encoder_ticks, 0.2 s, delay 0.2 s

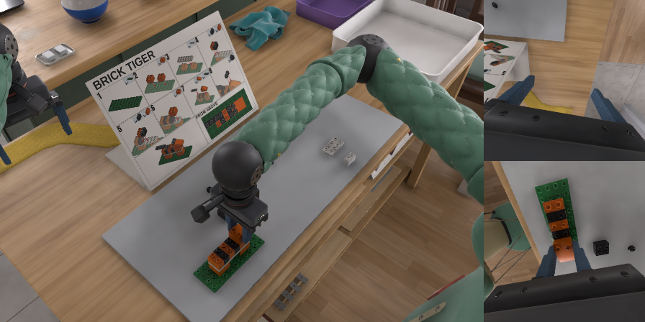R joints 93 17 -83 122 -84 96 8, 510 126 76, 0 0 -100, 99 14 0, 31. L joints 97 49 -70 88 94 -115 41, 820 367 265, 0 0 -100, 0 100 0, 110. Torso joints 457. Camera 126 427 829, 52 -42 -74, -64 -76 -2
3104,2240,1108,3437,1092,3136,2133,31,3155,2610,1248,3055,3119,739,2512,110,457

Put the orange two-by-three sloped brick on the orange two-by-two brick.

3104,2241,1108,3438,1093,3136,2133,44,3155,2610,1248,3055,3119,739,2512,110,457
